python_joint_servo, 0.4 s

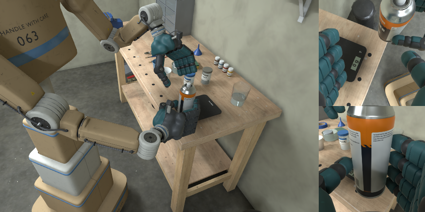R joints 35 -6 46 85 -65 -9, 606 151 199, 18 97 -14, 98 -18 0, 59, tips 0 -46 180, 43 39 184, 14 39 184, -14 39 184, -43 39 184. L joints 13 26 124 -146 96 -90, 534 252 282, 55 -21 -81, -37 -93 -1, 103, tips 0 66 180, 43 -63 184, 14 -63 184, -14 -63 184, -43 -63 184. Torso joints 742. Camera 754 -537 823, -26 70 -66, 93 37 2
right.servo_j([0.614, -0.099, 0.799, 1.475, -1.138, -0.154])
right.gripper.move(0.059)
right.move_thumb(0.000, -0.046, 0.180)
right.move_index(0.043, 0.039, 0.184)
right.move_middle(0.014, 0.039, 0.184)
right.move_ring(-0.014, 0.039, 0.184)
right.move_little(-0.043, 0.039, 0.184)
left.servo_j([0.229, 0.448, 2.158, -2.548, 1.669, -1.563])
left.gripper.move(0.103)
left.move_thumb(0.000, 0.066, 0.180)
left.move_index(0.043, -0.063, 0.184)
left.move_middle(0.014, -0.063, 0.184)
left.move_ring(-0.014, -0.063, 0.184)
left.move_little(-0.043, -0.063, 0.184)
torso.move(0.742)

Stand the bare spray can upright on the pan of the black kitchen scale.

right.servo_j([0.615, -0.101, 0.799, 1.474, -1.137, -0.154])
right.gripper.move(0.044)
right.move_thumb(0.000, -0.022, 0.176)
right.move_index(0.043, 0.028, 0.182)
right.move_middle(0.014, 0.028, 0.182)
right.move_ring(-0.014, 0.028, 0.182)
right.move_little(-0.043, 0.028, 0.182)
left.servo_j([0.324, 0.228, 2.026, -2.697, 1.652, -1.705])
left.gripper.move(0.093)
left.move_thumb(0.000, 0.060, 0.180)
left.move_index(0.043, -0.059, 0.184)
left.move_middle(0.014, -0.059, 0.184)
left.move_ring(-0.014, -0.059, 0.184)
left.move_little(-0.043, -0.059, 0.184)
